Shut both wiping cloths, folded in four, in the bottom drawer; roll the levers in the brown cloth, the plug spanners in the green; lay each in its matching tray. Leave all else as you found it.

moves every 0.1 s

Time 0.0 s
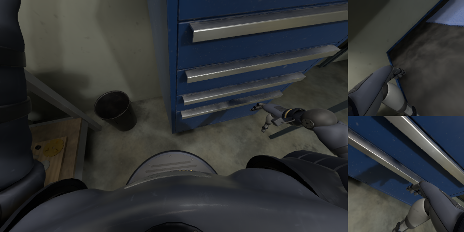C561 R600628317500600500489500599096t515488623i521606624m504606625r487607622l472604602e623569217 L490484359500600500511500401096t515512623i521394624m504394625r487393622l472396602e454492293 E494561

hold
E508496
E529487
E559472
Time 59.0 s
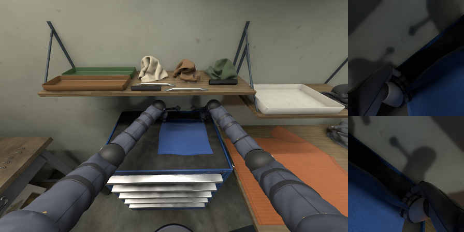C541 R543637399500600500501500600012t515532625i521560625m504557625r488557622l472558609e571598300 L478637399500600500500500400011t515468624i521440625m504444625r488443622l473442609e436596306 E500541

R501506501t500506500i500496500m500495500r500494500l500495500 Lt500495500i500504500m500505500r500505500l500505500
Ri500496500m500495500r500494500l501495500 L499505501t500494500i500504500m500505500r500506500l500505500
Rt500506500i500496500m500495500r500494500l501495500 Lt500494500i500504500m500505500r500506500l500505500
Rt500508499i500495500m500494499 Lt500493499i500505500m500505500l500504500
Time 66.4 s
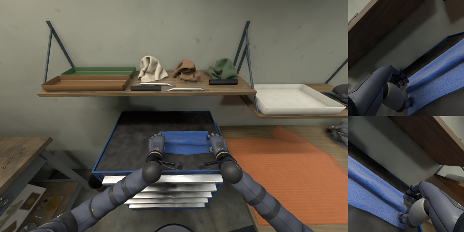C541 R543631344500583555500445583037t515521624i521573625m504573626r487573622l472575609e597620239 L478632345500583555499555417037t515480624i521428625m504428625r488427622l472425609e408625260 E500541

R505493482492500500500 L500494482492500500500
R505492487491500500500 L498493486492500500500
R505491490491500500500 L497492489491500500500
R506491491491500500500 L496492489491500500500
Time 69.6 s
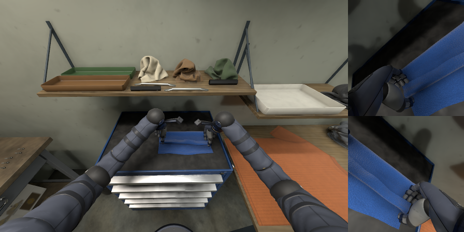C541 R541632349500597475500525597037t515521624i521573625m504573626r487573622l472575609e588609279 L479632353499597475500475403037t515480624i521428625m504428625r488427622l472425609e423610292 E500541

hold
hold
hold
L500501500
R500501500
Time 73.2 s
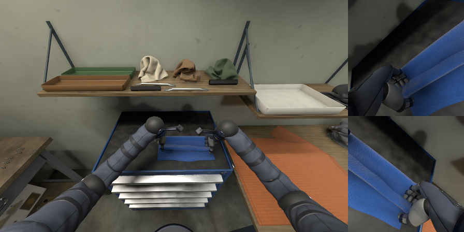C541 R541634339500597475500525597037t515521624i521573625m504573625r487573622l472575609e592612273 L479634343500597475500475403037t515480624i521428625m504428625r488427622l472425609e421615286 E500541

R500490500m501500500 L500492500
R500488503501500500500 L500488501
R499489507502500500500m500499500 L500487504502500500500
R499494514504500500500m499500500 L500492511505500500500m500501500
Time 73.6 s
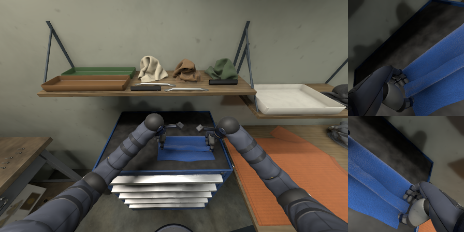C541 R541629340500597477500523597037t515521624i521573625m505573625r487573622l472575609e591611275 L479630344500597476500476403037t515480624i521428625m504427626r488427622l472425609e421613288 E500541

R498499522506500500500 L500497517506500500500
R498501525507500500500 L500500520507500500500
R499502525506500500500 L501501521507500499500
R499502525507500500500 L501502520507500499500
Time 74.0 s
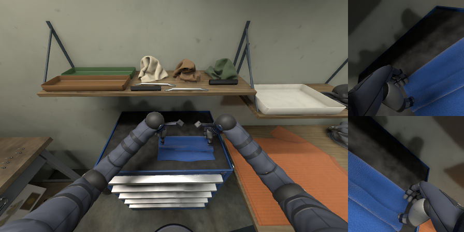C541 R541629351500599485500515599037t515521624i521573625m504573625r487573622l472575609e589610278 L479629353500599486500486401037t515480624i521428625m504428626r488427622l472425609e421612289 E500541

R499502523507500500500 L501502518507500500500
R499507517505500500500 L502508514505500500500
R500512511 L502513509
R500514506 L501514505
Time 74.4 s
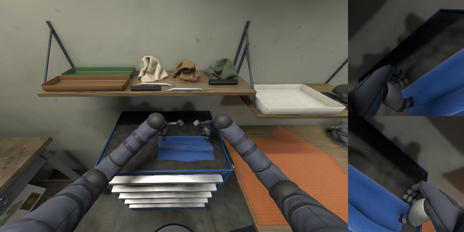C541 R541632359500600492500508600037t515521624i521573625m504573625r487573622l472575609e587610279 L480632359500600492500492400037t515480624i521428625m504428626r488427622l472425609e422612289 E500541

R500511503 L501511503
R500506501 L500506501
hold
hold
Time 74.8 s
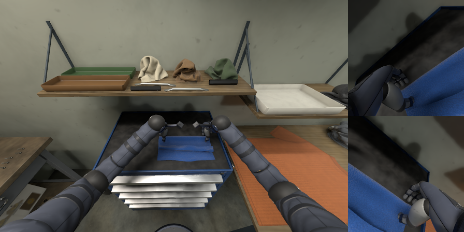C541 R541636360500600492500508600037t515521624i521573625m504573625r487573622l472575609e587611278 L480635360500600493500493400037t515480624i521428625m504428626r488427622l472425609e422613289 E500541

hold
R500501500 L500501500
R500502500 L500502500
R500503499 L500503499
R500503499 L500503499
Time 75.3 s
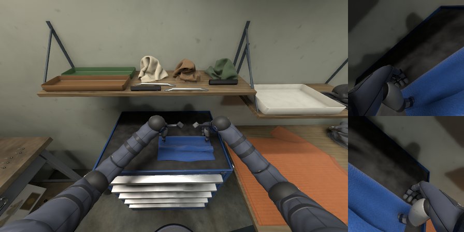C541 R541636360500600492500508600037t515521624i521573625m504573625r487573622l472575609e587611278 L480636360500600493500493400037t515479624i521428625m504428626r488427622l472425609e422613288 E500541

R500502500 L500503500
R500503500 L500503500
R500503500 L500503500t500499500
Rt500501500 L500503500
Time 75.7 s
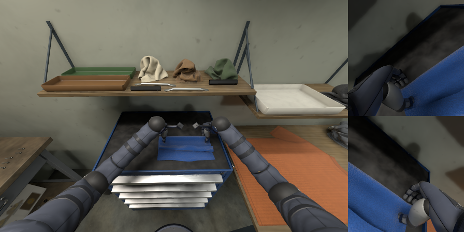C541 R541637360500600492500508600037t515521624i521573625m504573625r487573622l472575609e587612278 L480637360500600493500493400036t515479624i521428625m504428626r488427622l472425609e422613288 E500541

R500503500
L500503500
hold
R500503500500500500500
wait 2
Rt500505500i500495500m500495500r500494500l500495500 Lt500495500i500504500m500505499r500505500l500505500
Lm500505500
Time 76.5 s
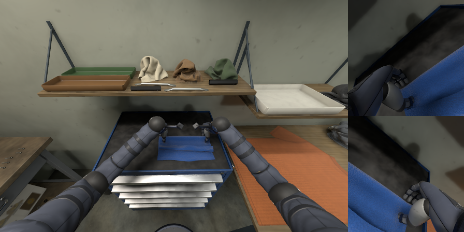C541 R541637360500600493500507600036t515521624i521572625m504572625r487572622l472574609e587612278 L480637360500600493500493400035t515478624i521429625m504429625r488428622l472426609e422613288 E500541

Rm500495500r500494500l500495500 Lm500505500r500505500l500505500
Rt500505500i500495500m500495500r500494500l500495500 Lt500495500i500504500m500505500r500505500l500505500
Rm500495500r500494500l500495500 Lt500495500m500505500r500505500l500505500
R500504501t500505500i500495500m500495500r500494500l501494500 Lt500495500i500503500m500505500r500505500l500505500
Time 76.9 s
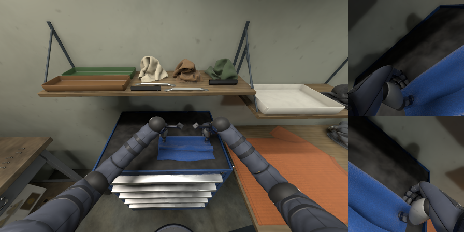C541 R541637360500600492500508600026t515524625i521565625m504565625r487564622l472567609e587612278 L480637360500600493500493400026t515475625i521434625m504436625r488435622l472433609e422613289 E500541

Rt500506500i500495500m500495500r500494500l501494500 L500504501t500494500i500504500m500505500r500505500l500506500
R500503501t500504500i500495500m500495500r500494500l500494500 Lt500494500m500505500r500505500l500506500
Rt500501500i500495500m500495500r500494500l500494500 Lt500493500i500504501m500505500r500505500l500506500
Ri500495500m500495500r500494500l500494500 L499504502t500498499i500504500m500505500r500505500l501506500
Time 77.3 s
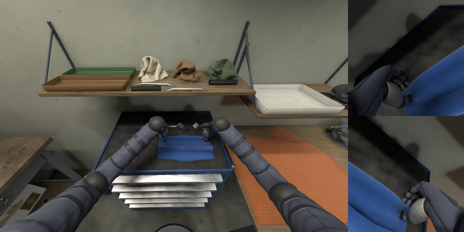C541 R541637360500600492500508600018t515526625i521560626m504559625r487556622l472559609e587612278 L480637360501600493500493400017t515472625i521438625m504442625r488441622l472440609e422613289 E500541

Ri500495500m500495500r500494500l500494500 Li500505500m500505500r500505500l501506500
R500504501i500494500m500494500r500494499l500494500 Li500506500m500506500r500505500l500506500
Ri500494500m500494500r500494499l500494500 L499503501i500505500m500506500r500505500l500506500
Ri500493499m500494499 Li500506500m500506500r500505500l500505500
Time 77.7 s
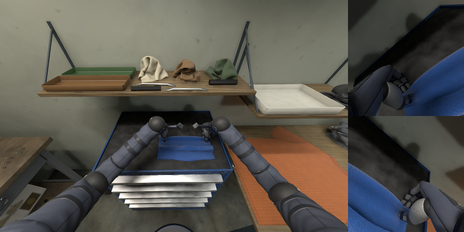C541 R541637360500600493500507600013t514525625i521554626m504552626r487549621l472551610e587612278 L480637360501600493500493400012t515473624i521444626m504448626r488448622l472448610e422613288 E500541

Ri500493498m500494499 Li500506499m500506499r500505500
Rt501509499i500497499m500498499 L500504501i500506499r500504500
R501503500t501514497i499496498m501498499 Li500506499
Rt502517496i499495498m501498498
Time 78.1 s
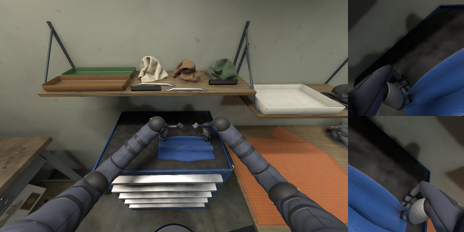C541 R541637360500600492500508600007t515527625i521549625m504549625r487547621l472549610e587612278 L480637360501600493500493400007t515473624i521450625m504452626r488453622l472451610e422613288 E500541

Lt500493499i500501499
Rm500497499 Lt501488498i499502499m500503499
Rt501513497 Lt501485497i499504498m501504498
hold
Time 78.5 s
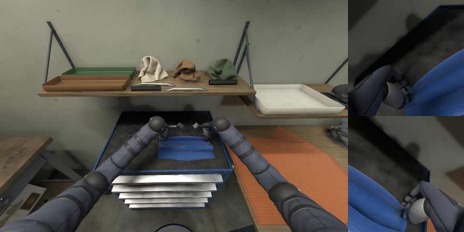C541 R541637360500600493500507600004t515529624i521548625m504548625r487547621l472549610e587612278 L480637360501600493500493400005t515471624i521450625m504452626r488453622l472451610e422613289 E500541

Rt501514496i500495498 Lt501486497i500506498
R501499499501500500500t502521494i499491497m501495498 L499500499t502480494i499509497m500506497
R501494496502500500500t502524492i499489496m501494497 L499494497502500500500t502476492i499511495m500507496
R501487493503500500500t502524492 L499488494503500500500t502476492i499512495
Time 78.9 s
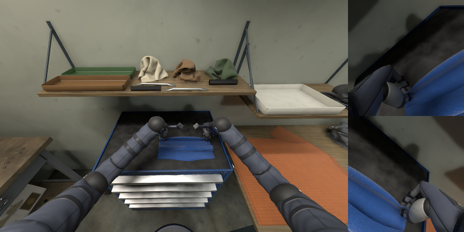C541 R541636359500600494500506600002t515532624i522549625m505548626r487547621l472549610e588612277 L480636359501600494500494400003t515469624i521451625m504452626r488453622l472451610e422614288 E500541

R501481489504500500500t502524492i498488495m500492497 L499481490504500501500
R501476486504500500500 L500476487504500501500
R501474485504500500500t502525491i497488494 L501475484504500500500t501476491i497513494
R500474485503500500500t502525491i497487494m501493496 L500475483503500500500
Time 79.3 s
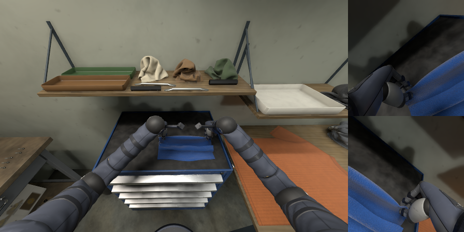C541 R541626354500600500500500600001t516532625i523548625m504547626r487546621l472549610e591611275 L480626354500600500500500400001t517468624i524451625m503452626r488453622l472451610e420613287 E500541

R500476483502500500500 L500476482502500500500
R501476482502500500500i493489495 L500476482502500500500t500476492i494511495
R501477481 L500476481
R500477482501500500500 L500475481501500500500
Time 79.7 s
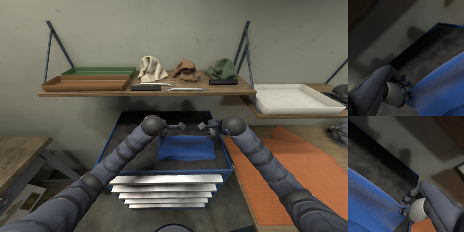C541 R541616346500600503500497600000t515534624i521550625m504548626r487546621l472549610e593610274 L480616346500600503500503400000t516467625i525450625m503452626r488453622l472451610e420613288 E500541

R500476484502500500500i499485494 L500475483502500501500i495514494
R500475486502500500500 L500474485502500501500
R500473488502500500500 L500473487502500500500t501477491e501488513
R500474490502500500500 L500474490503500500500e483470523
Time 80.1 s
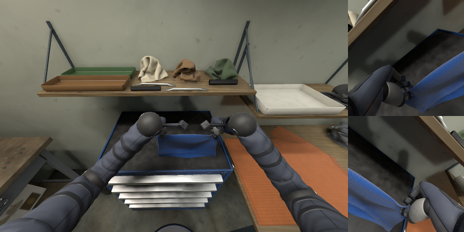C541 R541605340500600507501493600000t514533624i517549625m504547626r487546621l472549610e594608277 L480605340500600507500507400000t517467625i526451625m503452626r488453622l472451610e421610292 E500541

R499476491502500500500e505487511 L500477493e473458528
R499481493502500500500e509484510 L499481495501500500500e477460523
R500485495e508486507 L499485496e484469515
R501491497e504492504 L500490497e491482508
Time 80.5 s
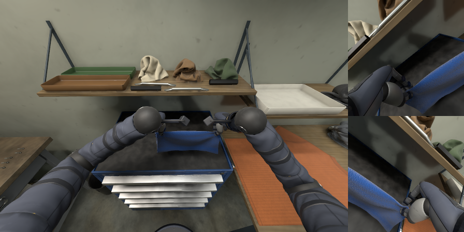C541 R541596337500600510501490600000t514533624i517549625m504548626r487546621l472549610e597602280 L480596337500600510500510400000t517467625i526451625m503452626r488453622l472451610e412594301 E500541

L500496499500500500500
hold
R500500500
hold
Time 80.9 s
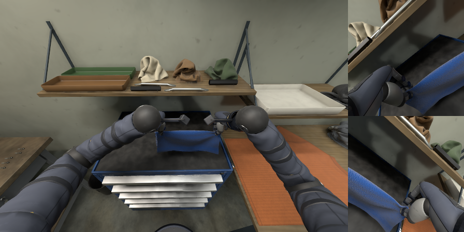C541 R541595337499600510501490600000t514533624i517549625m504548626r487546621l472549610e597601281 L480595337500600510500510400000t517467625i526451625m503452626r488453622l472451610e412592302 E500541

hold
hold
hold
hold
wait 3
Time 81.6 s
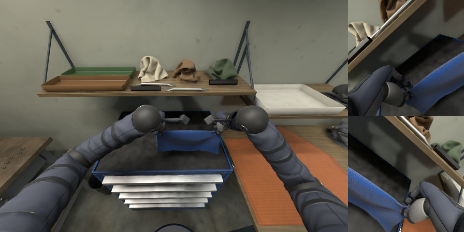C541 R541595337500600510501490600000t514533624i517549625m504548626r487546621l472549610e597601281 L480595337500600509500509400000t517467625i526451625m503452626r488453622l472451610e412592302 E500541

hold
hold
hold
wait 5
R500504502 L500504501e496498500
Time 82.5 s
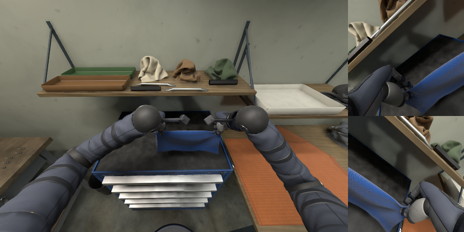C541 R541595337499600510501490600000t514533624i517549625m504548626r487546621l472549610e597601281 L480595337500600510500510400000t517467625i526451625m503452626r488453622l472451610e412592302 E500541

R499509504 L501509503500501500500e492497499
R499515506501500499500 L500514505e489496498
R499518509 L500517507e490500496
R500520513 L500519511
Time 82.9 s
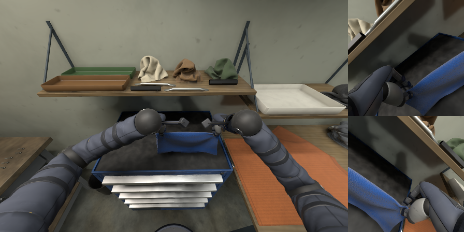C541 R541601339500599510501490599000t514533624i517549625m504548626r487546621l472549610e597603278 L480601339500600510500510400000t517467625i526451625m503452626r488453622l472451610e408591301 E500541

R500520516 L501520515
R501518518 L500518519
R501516519 L500517520
R501516520 L499517521
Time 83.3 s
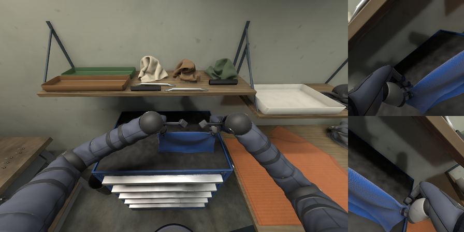C541 R541609347500599510500490599001t514533624i517549625m504548626r487546621l472549610e596605277 L480609347500600509499509400000t517467625i526451625m503452626r488453622l472451610e407594299 E500541

R500516521 L499516521
R499515521 L499515521501500500500
R499514521500500500500 L500515521
R500515520499500500500 L500516520500500500500
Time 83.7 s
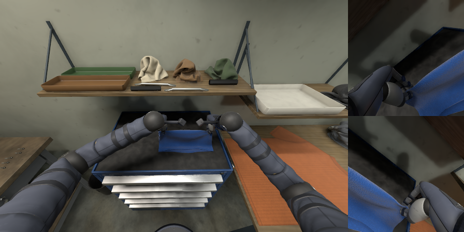C541 R541615355500599510500490599000t514533624i517549625m504548626r487546621l472549610e594606278 L480615355500600510499510400000t517467625i526451625m503452626r488453622l472451610e408595299 E500541

R500516520498500500500 L499517519498500499500
R501516520497500500500 L499517520497500499500
R500516519497500500500 L500517521497500500500
R500517519497500500500 L500516520497500500500
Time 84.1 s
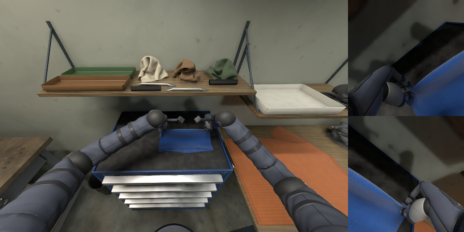C541 R541623365500600505500495600001t514533625i517549625m504547626r487546621l472549610e590607281 L480623365500600505500505400000t517467625i526451625m503452626r488453622l472451610e411596299 E500541

R500518520497500500500 L500517519497500500500
R500518520496500500500 L500517518496500500500
R500517518496500500500 L500517517495500500500
R500515515495500500500 L500514515495501500500
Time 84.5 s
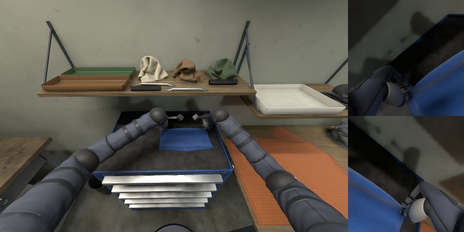C541 R541631373500600499500501600000t514533625i517549625m504547626r487546621l472549610e585606286 L480631372500600499500499400000t517467625i526451625m503452626r488453622l472451610e415596301 E500541

R500511512494500500500 L500511512494500500500
R500508508494500500500 L500507508495500500500
R501505505496500500500 L500505505496500500500
R500503502498500500500 L500503502
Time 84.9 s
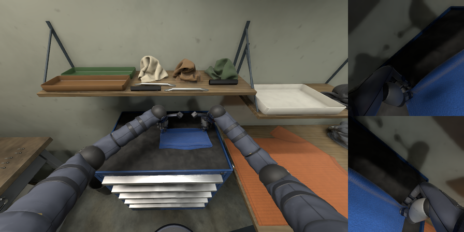C541 R541635376500600491500509600000t515533625i517549625m504547626r487546621l472549610e582604289 L480635376500600491499491400000t517467625i526452625m503452626r488453622l472451610e419595303 E500541

L500501500499500500500
hold
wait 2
Rr500501500 Li494512495
Rt502516495i503494498m500501499r500507501l499506501 Lt500484494i495506497m501499498r499494501l499495501
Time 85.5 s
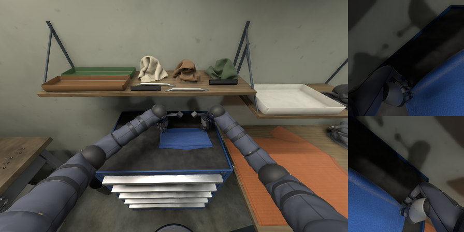C541 R541635377500600491500509600000t515533625i517549625m504547626r487546621l472549610e581604290 L480635376500599490499490401000t516467625i525452625m503453626r488453622l472451610e420595303 E500541

Rt501501499i503509501m500511501r499517502l498518501 Lt499500498i497490500m501489500r499485501l498484501
Rt500490500i502521501m500520501r499524500l500525500 Lt500511500i500480501m500480500r499477500l499477500
Rt499487500i501521500m500522499r500519500l501518499 Lt501513500i499477499m500483500r500484499l500483500
Rt499488500i501517499r501511499l502508499 Lt500512501i499483499m500486500r501492499l501492499
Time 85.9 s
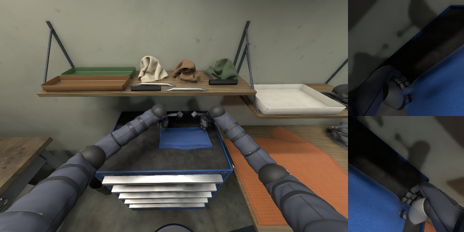C541 R541635377500600491500509600025t515526624i520566626m504566626r486569622l471572610e581604290 L480635376500599490499490401025t515475624i522434626m504435625r487432622l471430610e420595303 E500541

Rt500495500i501507499l501503499 Lt500505500i499493499m500492500r501494499l502495499
Ri500502500m500502500 Lt500501500i500499500m500496500
Lr500497500
hold
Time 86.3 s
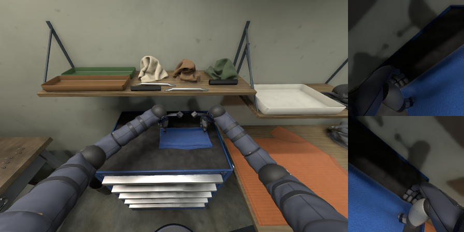C541 R541635377500600491500509600037t515521624i521573626m504573625r487573622l472575609e581604290 L480635376500599490499490401037t515479624i521427625m504428625r487427622l473425609e420595303 E500541

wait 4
R500495500502500500500 L499495500502500500500
R500490499504501500500 L498489499505500500500
R501487498506501500500 L496485499507500500500
R501485497507500501500 L493483497508500500500
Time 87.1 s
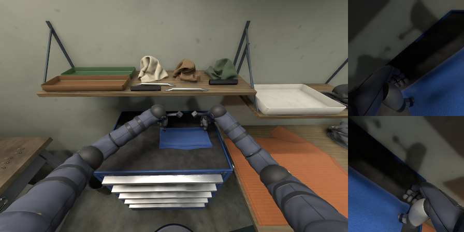C541 R541632376500600496501504600037t515521624i521573626m504573625r487573622l472575609e583605289 L479631376500600496499496400037t515479624i521427625m504428625r487427622l473425609e417595302 E500541

R502485495506496501500 L486482493508499500500
R503486493504493500500 L480483488507500500500
R504487490503491500500 L476485485506500499500
R505488487503490501500 L474487482505500499500
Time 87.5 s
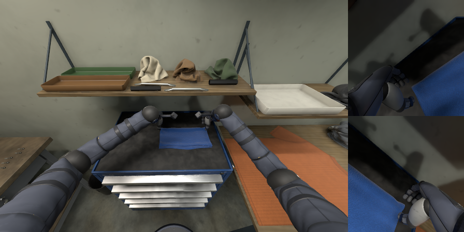C541 R542626374500600503492497600037t515521624i521573626m504573625r487573622l472575609e588604285 L472624372500600507500507400037t515479624i521427625m504428625r487427622l473425609e406595298 E500541

R506489484503490501500 L474490480504500500500
R508490482503491501500e522496486 L475493479503500501500
R508493481502492500500 L477496480503500500500
R508495481502492500500 L479498482502500500500
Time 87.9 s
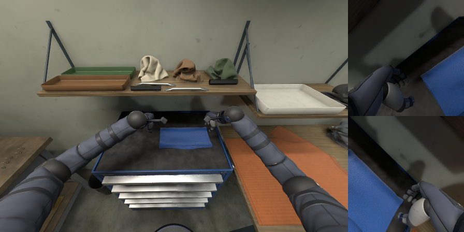C541 R545621367498600507479493597037t515521624i521573626m504573625r487573622l472575609e597603279 L461620364500599513500513401037t515479624i521427625m504428625r487427622l473425609e394596290 E500541

R506497484502494501500 L482500485501500500500e480496485
R505499488501495501500 L487501489501500500500e484495489
R502500493 L493500494e492498494
R501500498 Le498500498
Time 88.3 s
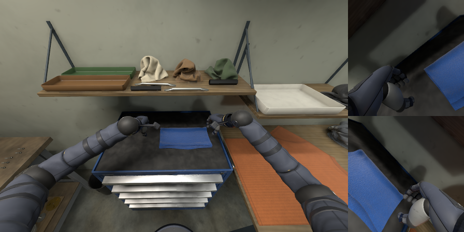C541 R547620362497599509471490595037t515521624i521573626m504573625r487573622l472575609e602603274 L455620359500599515500515401037t515479624i521427625m504428625r487427622l473425609e387595285 E500541

hold
hold
R501500499 L503502500500502500500t500504500i500496500m500495500r500495500l500495500
R501499497 L506504499499505500500t500510500i500490500m500490500r500490500l500489500
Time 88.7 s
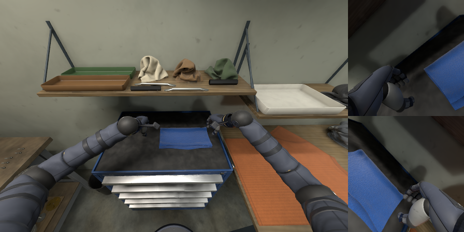C541 R547621361497600509471490595037t515521624i521573626m504573625r487573622l472575609e602602274 L455621359500599515499515401037t515479624i521427625m504427625r487427622l473425609e387595285 E500541

R502499495 L510506499498508501500
R502499494 L512507499498510501500r500494500
R502499493499500499500 L514508499498511501500m500498500
R502498493 L516509499498512500500
